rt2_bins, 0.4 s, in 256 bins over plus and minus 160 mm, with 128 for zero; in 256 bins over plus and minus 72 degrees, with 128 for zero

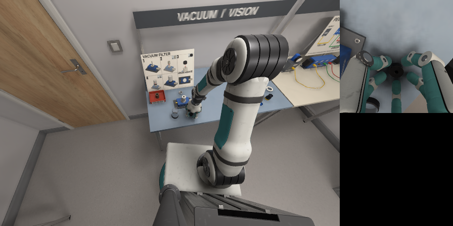R 457 55 18, 0 0 -100, -98 21 0, 40, tips 0 -27 146, 27 -9 146, 16 23 145, -17 23 146, -26 -9 146. Camera 9 192 785, 50 4 -87, 8 -100 0

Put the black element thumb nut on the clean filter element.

0 128 128 126 128 128 128 202 128 130 128 127 129 128 127 126 128 129 126 127 130 129 128
